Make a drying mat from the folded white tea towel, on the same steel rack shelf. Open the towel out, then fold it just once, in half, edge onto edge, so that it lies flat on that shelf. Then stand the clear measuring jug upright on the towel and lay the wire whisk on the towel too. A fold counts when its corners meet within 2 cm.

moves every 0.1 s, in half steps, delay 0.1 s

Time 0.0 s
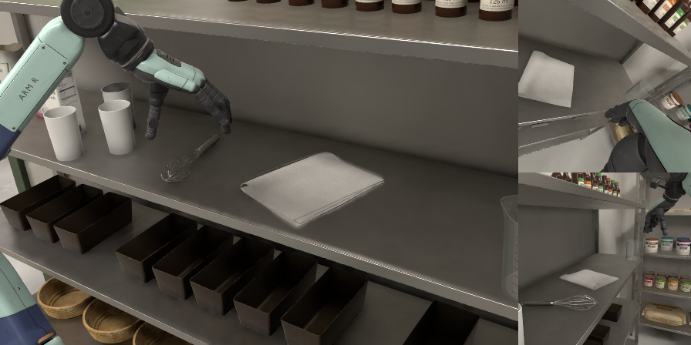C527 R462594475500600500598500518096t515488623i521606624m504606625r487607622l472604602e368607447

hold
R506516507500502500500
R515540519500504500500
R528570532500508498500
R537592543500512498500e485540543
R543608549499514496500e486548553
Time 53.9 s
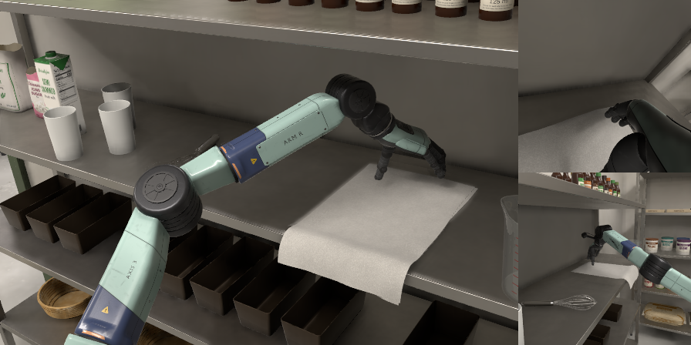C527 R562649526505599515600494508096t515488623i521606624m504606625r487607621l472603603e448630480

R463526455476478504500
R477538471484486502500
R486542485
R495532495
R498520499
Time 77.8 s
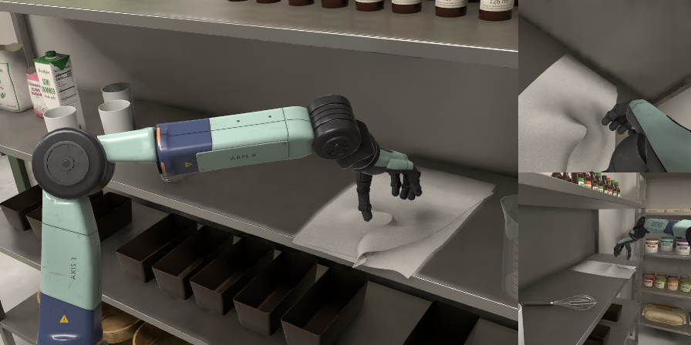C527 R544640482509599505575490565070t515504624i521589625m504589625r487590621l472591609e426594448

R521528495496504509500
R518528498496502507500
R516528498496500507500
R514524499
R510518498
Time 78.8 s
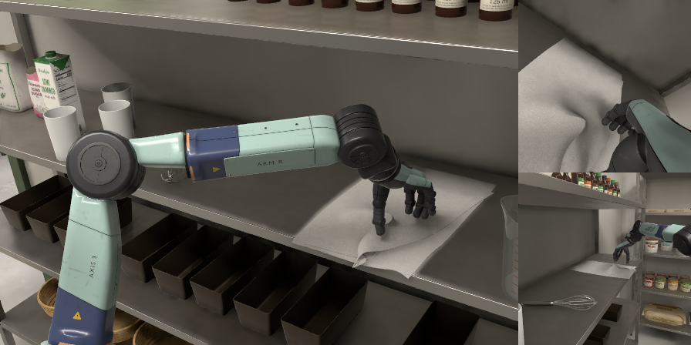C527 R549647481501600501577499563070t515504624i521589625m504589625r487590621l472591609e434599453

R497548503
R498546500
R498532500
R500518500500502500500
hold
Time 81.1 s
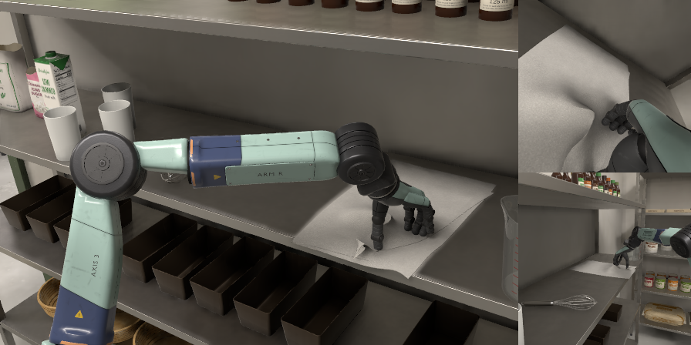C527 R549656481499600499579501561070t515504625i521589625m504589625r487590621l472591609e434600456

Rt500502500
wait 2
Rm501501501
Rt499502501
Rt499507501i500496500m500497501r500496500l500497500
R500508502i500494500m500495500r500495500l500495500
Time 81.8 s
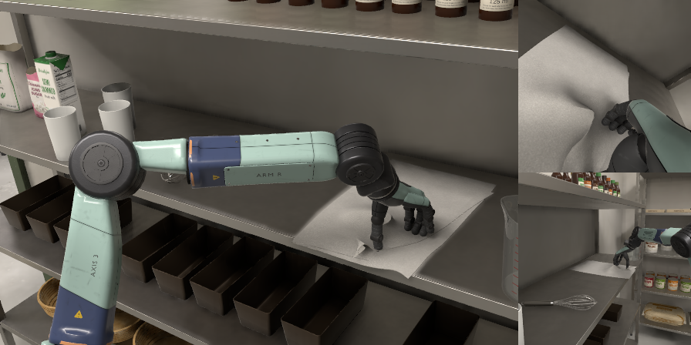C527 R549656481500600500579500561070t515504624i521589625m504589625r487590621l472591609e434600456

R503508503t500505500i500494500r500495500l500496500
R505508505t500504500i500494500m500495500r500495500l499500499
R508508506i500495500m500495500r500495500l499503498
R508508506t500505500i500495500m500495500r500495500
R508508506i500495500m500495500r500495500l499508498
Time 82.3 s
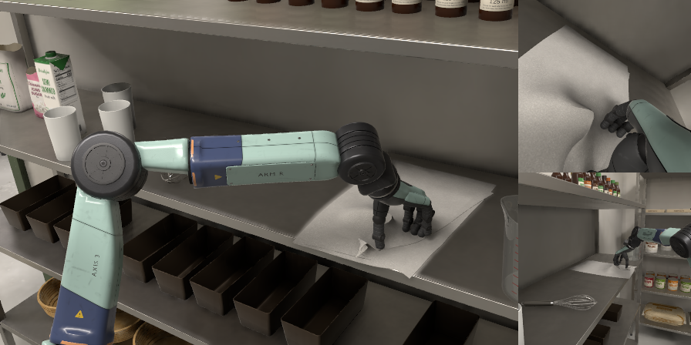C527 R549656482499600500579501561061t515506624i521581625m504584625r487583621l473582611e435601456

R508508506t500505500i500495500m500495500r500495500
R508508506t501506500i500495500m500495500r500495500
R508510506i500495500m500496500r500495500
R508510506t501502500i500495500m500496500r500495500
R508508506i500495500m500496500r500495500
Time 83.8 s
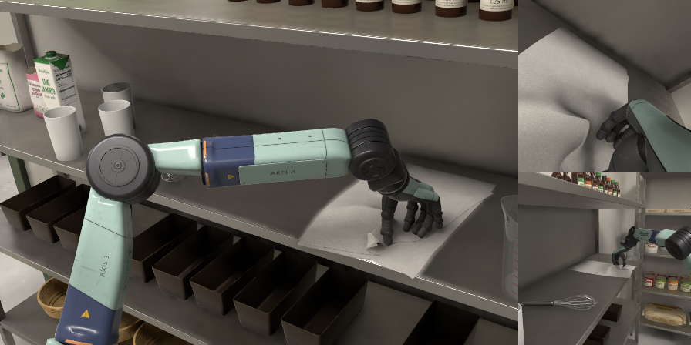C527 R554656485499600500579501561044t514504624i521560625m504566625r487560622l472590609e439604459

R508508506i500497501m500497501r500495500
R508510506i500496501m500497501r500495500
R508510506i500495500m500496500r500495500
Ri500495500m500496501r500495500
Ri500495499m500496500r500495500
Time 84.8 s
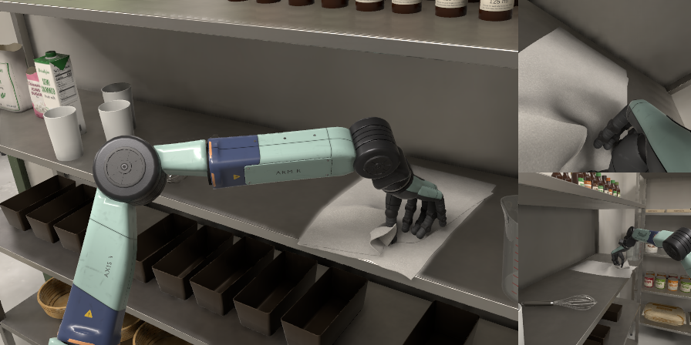C527 R555657486499600500579500561029t514505624i521547624m504553625r488547622l472590609e441605459

Rt503543491i498484492m500493496
Rt504546487i497481490m501489496l500498501
Rt504534488m501490497l500498501
Rt504532487m500492498
R500508500t504533486m500493499l500499500
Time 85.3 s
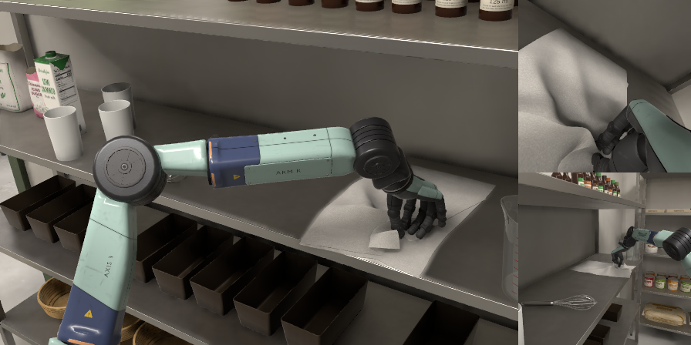C527 R555657486499600500579501561000t515528623i520542623m505544620r488547622l472588609e441605459

Rt504535485l500501500
hold
Rt504536484
Rm500497498
Ri497483490
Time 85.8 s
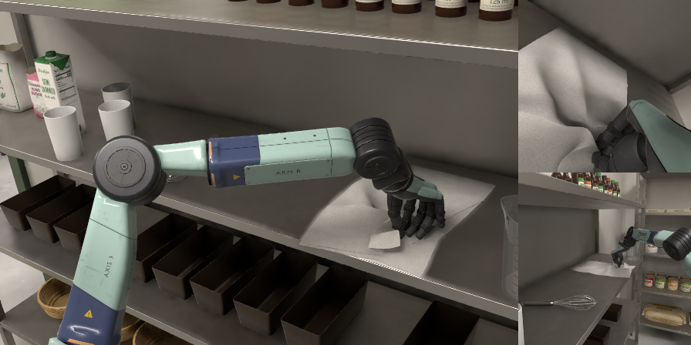C527 R555657486499600500579501561000t515530623i521543623m505540621r488547622l472587610e441605459

Rm500496498
hold
hold
hold
R491480498503498495500
R481452496508496490500
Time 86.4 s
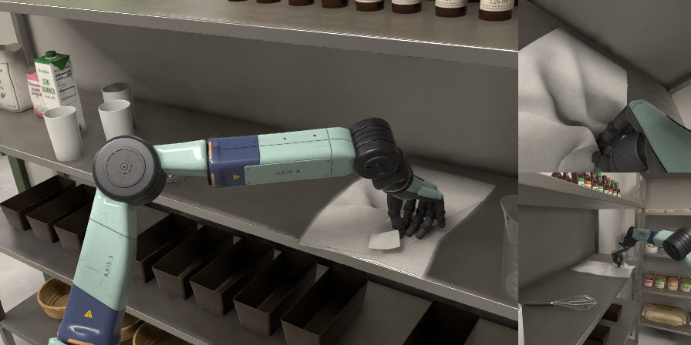C527 R555657486499600500579500561000t516530623i521543623m505540621r488547622l472588610e441605459

R474430494511496485500
R474426494511496485500t504533484
R480448494
R489470496504498493500
hold
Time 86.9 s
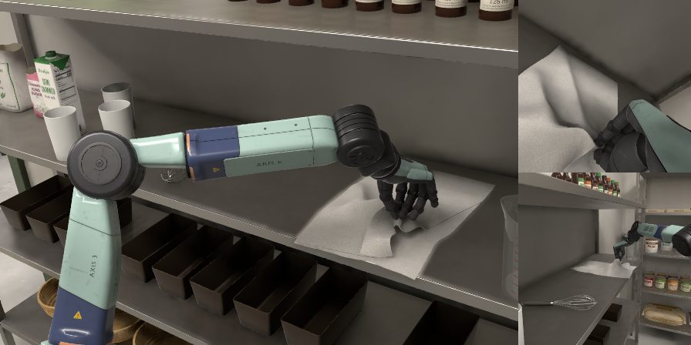C527 R551646486507600506578491562000t515534622i521546624m505537620r488547622l472588610e434599454

hold
R500500500500500500500
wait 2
R484478512500498490500
R465454525501496479500
R442426541502494465500
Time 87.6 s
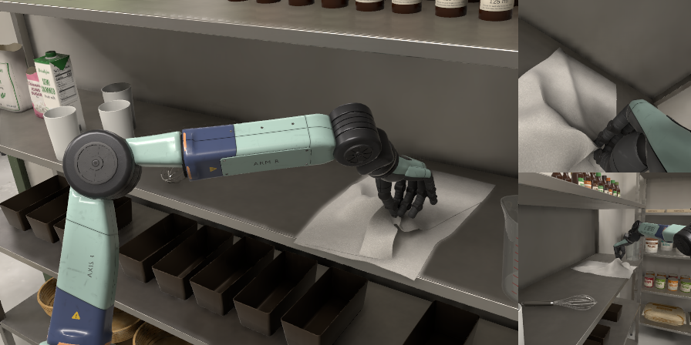C527 R551645486509599506577489563000t515534622i521546624m505537620r488547622l472588610e432598453

R430414550502494456500
R413414560501494454500
R403424568498494457500
R391442577496496464500
R384458583493498469500
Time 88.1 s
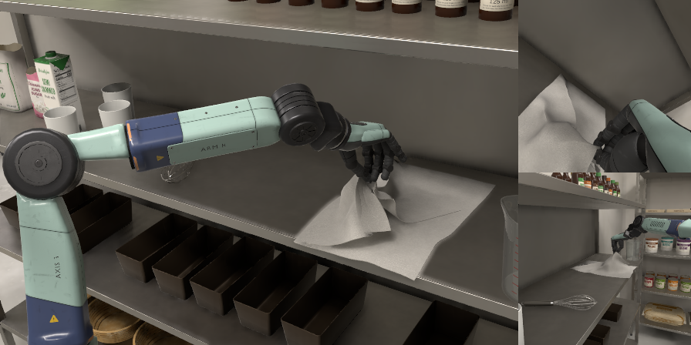C527 R538629496534594508569469565000t515534622i521546624m505537620r488547622l472588610e412593446

R379472586492500473500
R377484589490502474500
R375500589486502477500
R375516589481504480500
R377528587479504482500
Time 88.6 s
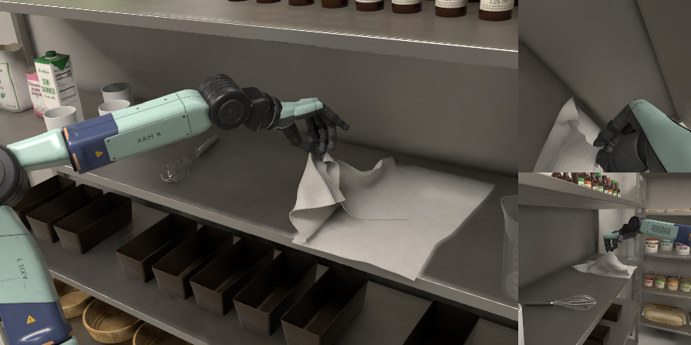C527 R516623512552586503562460568000t515534622i521546624m505537620r488547622l472588610e387600451

R379534586475504483500e397612568
R383544586473504482500
R388554582467502483500
R400566573461502483500
R412574564457502484500
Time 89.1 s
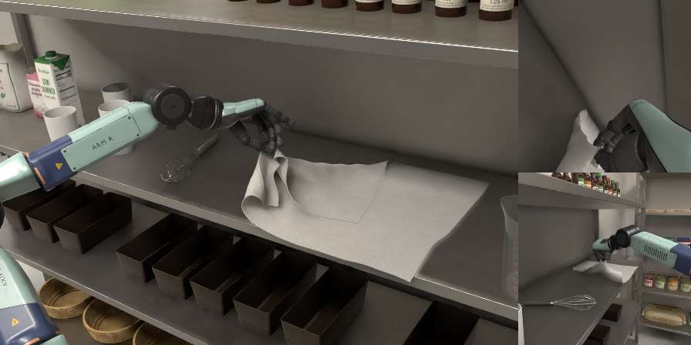C527 R493630528562578488559465572000t515535622i521547624m505537620r488547622l472588610e367621464

R423578557455502484500
R430578552456502486500
R441568545460502487500
R453554536467500489500
R470536521
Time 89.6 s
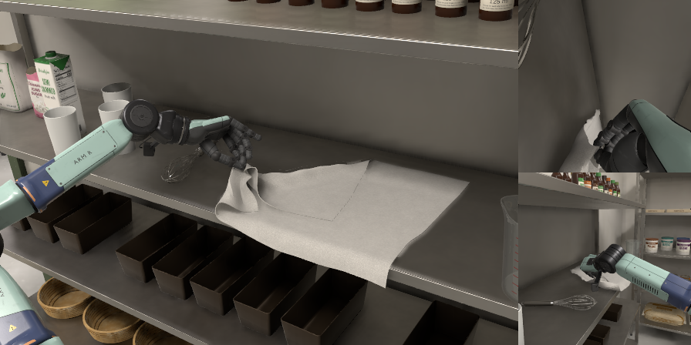C527 R478644539569564466557481580000t515535622i521547624m505537620r488547622l472588610e359640471

hold
hold
hold
hold
hold
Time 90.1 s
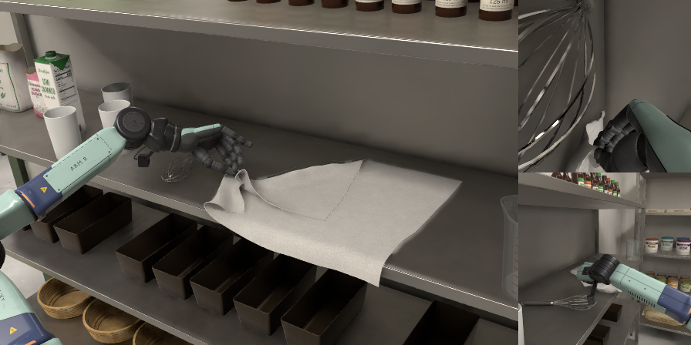C527 R474648541571559461556486582000t515535622i521547624m505537620r488547622l472588610e358644473

hold
hold
hold
hold
hold
hold
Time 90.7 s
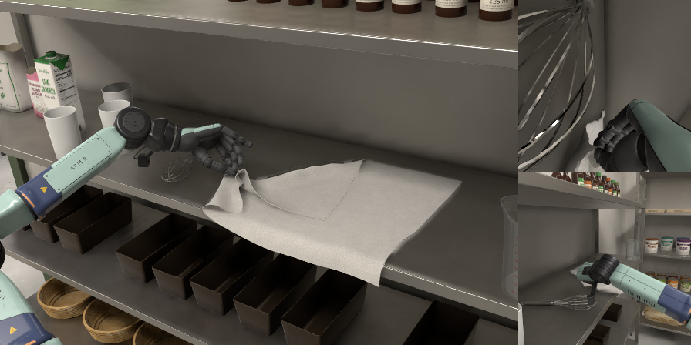C527 R474648541571559461556486582000t515535622i521547624m505537620r488547622l472588610e358644473

hold
Rt504530486
R497500503t504526489i497484492m500502501r499503500l501500500
R495500503t502509497i499502499m500517505r499510501l501495501
R493498504t500490502i500521501m500532506r499519501l501489500
R493498504t500482502i500525500m499535506r499522501l501488500
R493498504t500478503i499523499m499525501r500517500l501493499
R491500504t500488501i499515499m499514499l500500499
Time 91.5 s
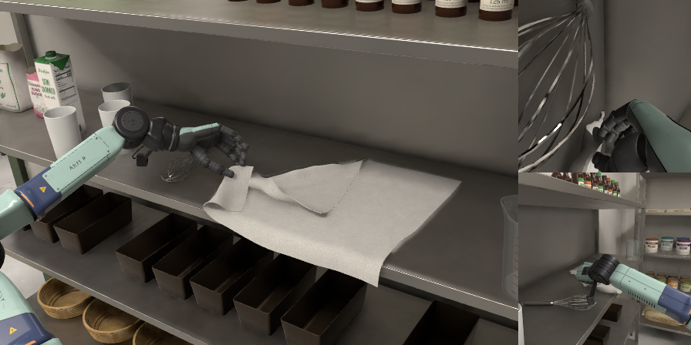C527 R473648542571559461556486582028t515525624i522568625m505569627r486567623l472576610e358645473

R490500502t500497500i499504500m500503499r501505499
R490500502i500499500r501503499
R492498502m500498500
R493498504t500501500i500498500
R493498504m500499500
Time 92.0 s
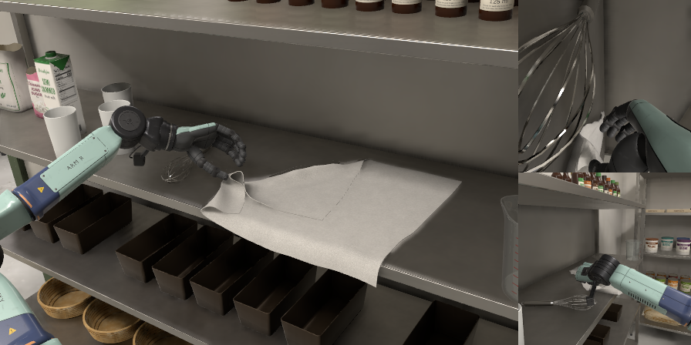C527 R471648542571559461556486582041t515519624i521575625m504575625r488575621l472577609e357645472

R493500504
R494500501
hold
hold
hold
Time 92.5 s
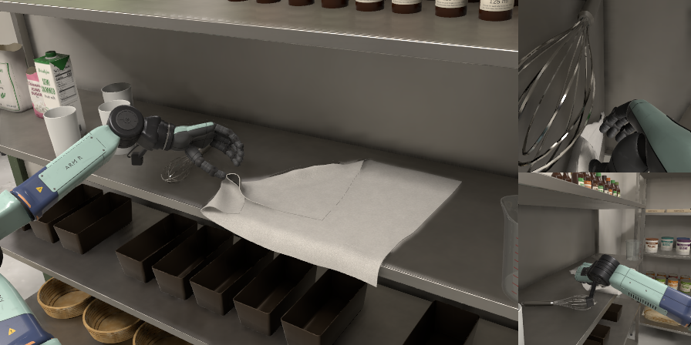C527 R470648543571559461556486582040t515519624i521574625m504575625r488575621l472577609e357645472

hold
R493470504507500504500t500493500i500507500m500506500r500507500l500506500
R486442503515500513500t500485500i500515500m500515500r500515500l501512500e512460491
R493422497525502521500
R507424488531506526500
R527440475532512529500l500503499
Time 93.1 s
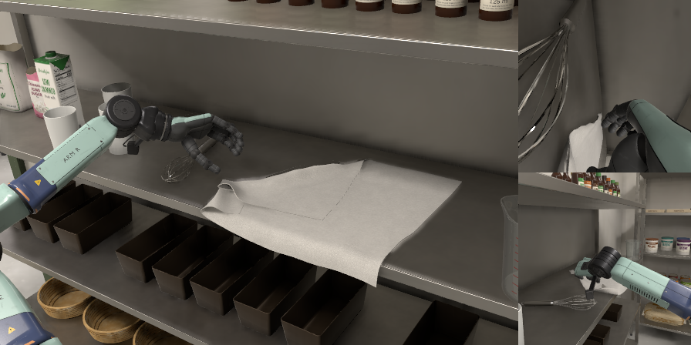C527 R469641543568564465557484581064t515508624i521587625m504587625r488587622l473589609e358641471

R541456466532516531500
R552466459532520531500
R555470456532520531500
R557474454532520531500
R559474453532520531500
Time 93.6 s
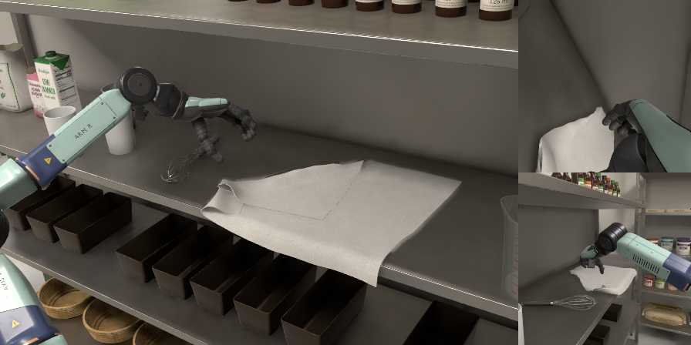C527 R475633538550583475568480570070t515504624i521589625m504589625r488590621l473590609e366628469

R559480453532524531500
R561484453529528528500
R561494455526534523500
R564504456523538517500
R564512456520542516500
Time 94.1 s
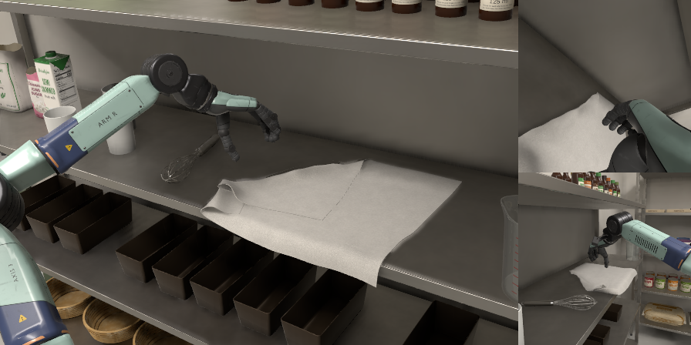C527 R486629529529595487583482553070t515504624i521589625m504589625r488590621l473590609e376619468

R564514456518544514500
R564514456518544514500e548516536
R564516456515544513500
R562516457515542513500
R558514459515540513500
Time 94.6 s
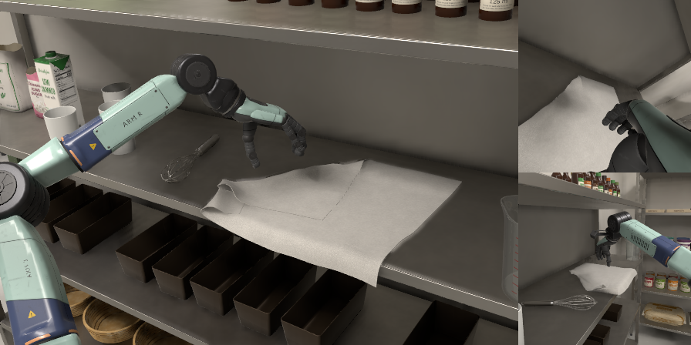C527 R498632521516599493596486525070t515504624i521589625m504589625r488590621l473590609e385621474

R551512463515536511500
R541510472513530509500
R526508481
R514504490
hold
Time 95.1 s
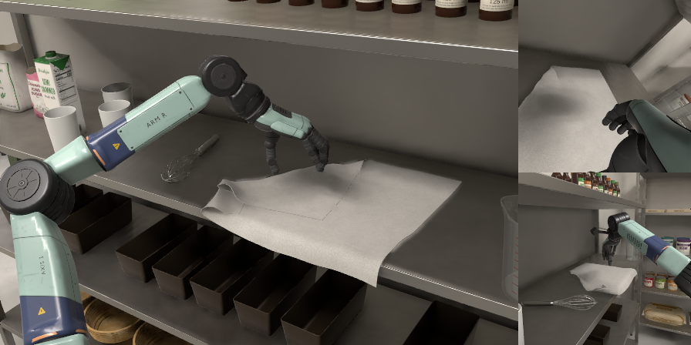C527 R507634514508600500600492501070t515504624i521589625m504589625r488590621l473590609e393622478

hold
hold
R471502507t500507500i500493500m500494500r500494500l500495500
R440506514t500513500i500487500m500488500r500488500l500489500
R401510524499500502500t500513500i500487500m500488500r500488500
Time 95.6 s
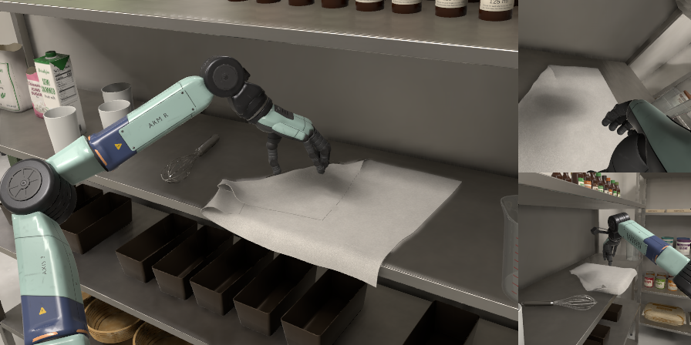C527 R506635514507600500600493500063t515507624i521586625m504586625r488587621l473587610e393622478

R379512527t500503500i500498500m500499500r500494500l499496499
R365514530499500504500t501515498i500493499m500497499r500495500l499498499e407530479
R361518531t500502500i500498500m500496500r500497500
R367530530499500504500t500502500m500495500
R375538526t500501500i500499500m500499500l500499500
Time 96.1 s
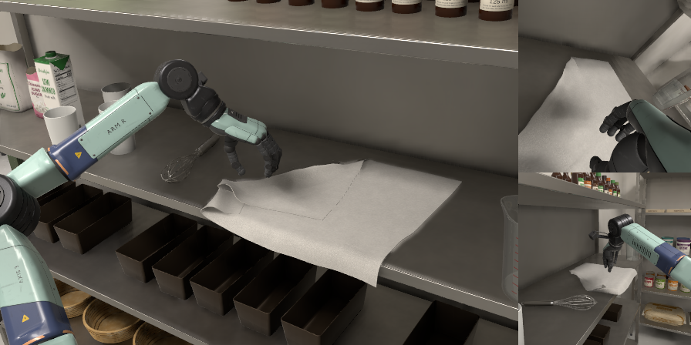C527 R482638520506600500600494500038t515522624i521574625m504576625r488575621l472577609e377627475

R394540521499500504500t501516497i500492499m500498499
R413534516t500504500i500498500m500499500
R445524511t499495501i500502501
R471512507500500502500t499489502
R490506502
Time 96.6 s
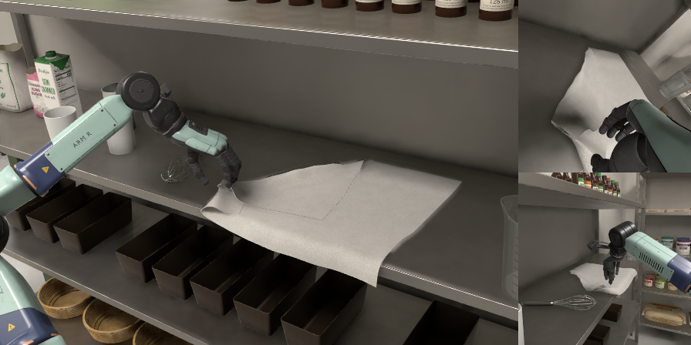C527 R464644523504600500600496500034t515524624i521573625m504574625r488575621l472577609e363633470

hold
hold
hold
R500508500500510502500
R500516498500520502500
R500524498501530504500
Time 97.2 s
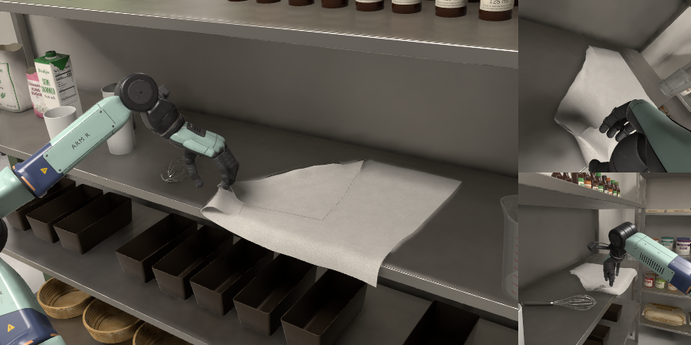C527 R463645523503600500600497498039t515519625i521574626m504574625r488575621l472577609e363633470

R499530496501532504500e511536530
R500534498501530504500e508536527
R500538498499522502500
R498538500499514502500
R500536500
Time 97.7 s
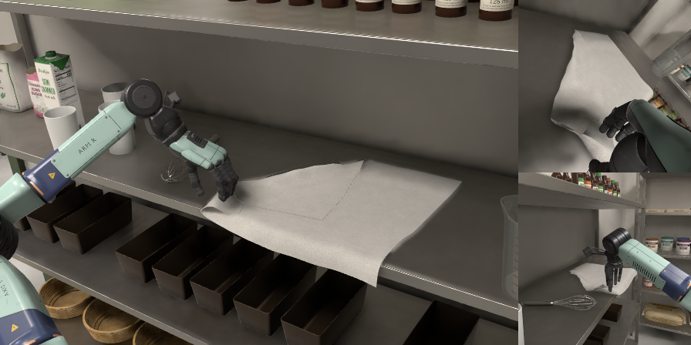C527 R463651523501600500598499480039t515519625i521574626m504574625r488575621l472577609e364639475

R498526500
hold
R500506500
hold
hold
hold
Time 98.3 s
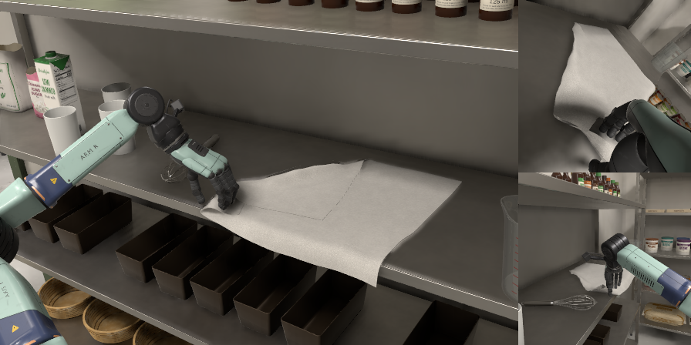C527 R463655523501600499597499478039t515519625i521574626m504574625r488575621l472577609e363642476

Rt500506500i500495500m500496500r500495500l500495500
Ri500494500m500495500
Rt500506500i500494500r500495500l500495500
Rt500505500i500494500m500495500r500495500l500495500
Rt500505500i500494500m500495500r500495500l500495500
Rt500505500i500494500m500495500r500495500l500495500
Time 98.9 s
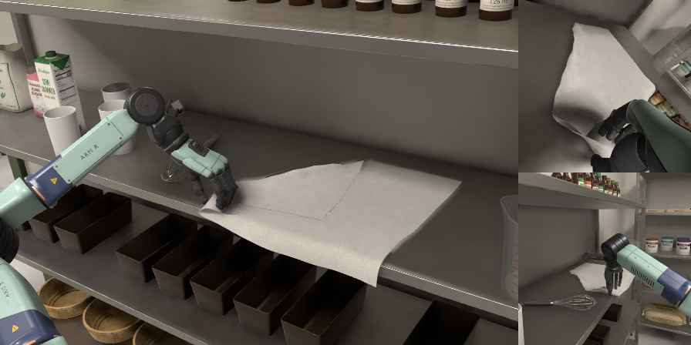C527 R463655523501600499597499478025t515527625i521566626m504568625r488568621l472570609e363642476

Rt500505500i500494500m500495500r500495500l500495500
Rt500504500i500494500m500495500r500495500l500495500
Rt500505500i500494500m500495500r500495500l500495500
Rt500505500i500494500m500495500r500495500l500495500
Rt500505500i500493500m500495500r500495500l500495500
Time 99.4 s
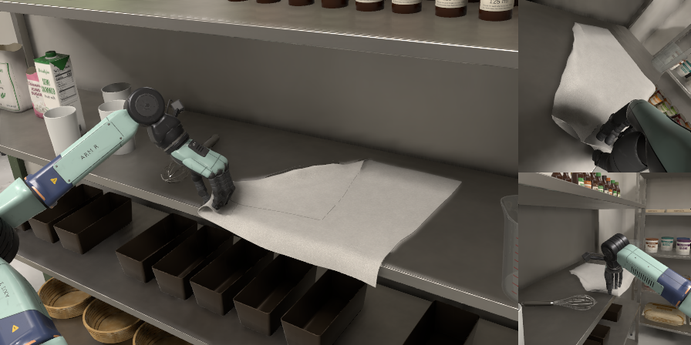C527 R463655523501600499597499478010t515533625i521558626m504561625r488560622l472562609e363642476

Rt500506499i500493499m500495500r500495500l501495500
Rt500507499i500491498m500495500r500495500l501495500
Rt500505499i500493498m500495500r500495500l500495500
Rt500503499i500496499m500494500r500495500l500495500
Rm500494500r500495500l500495500
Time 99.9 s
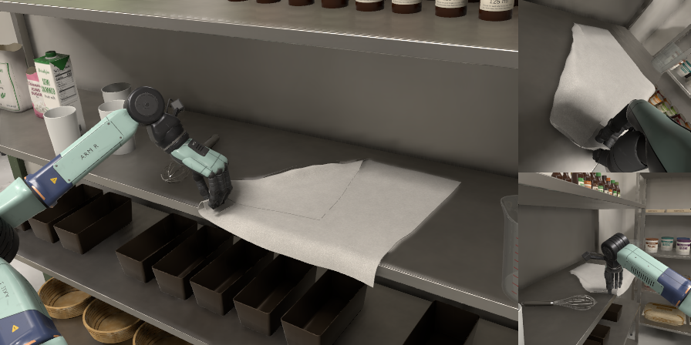C527 R463655523501600499597499478003t515535625i521553626m504554626r488553622l472554609e363642476

Rm500494499r500495500l500495500
Rt501510497i499493498m500497498
Rt502526491i498485494m500494496
Rt505539482i498478490m501491494
Rt506541478i498476488m501490494
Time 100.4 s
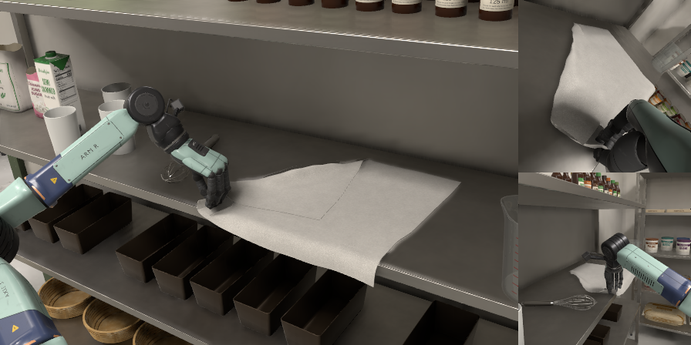C527 R463655523501600499597499478000t514537625i520551626m504550625r488547622l472549609e363642476

Rm501489494
hold
Ri497475487
Rt506540477
hold
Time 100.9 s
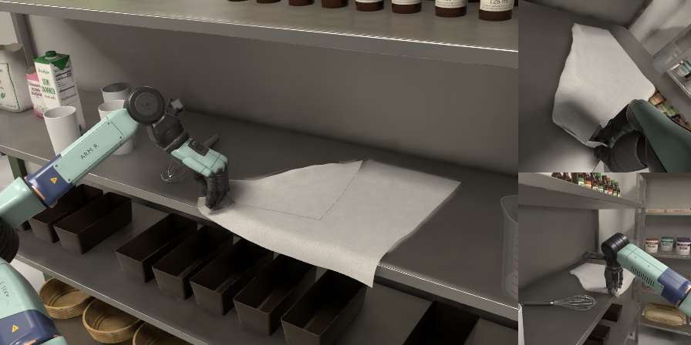C527 R463655523501600500597499478000t515539624i522552626m502548624r488547622l472548609e363641476

hold
Rt505539478
hold
hold
R497500505498500490500
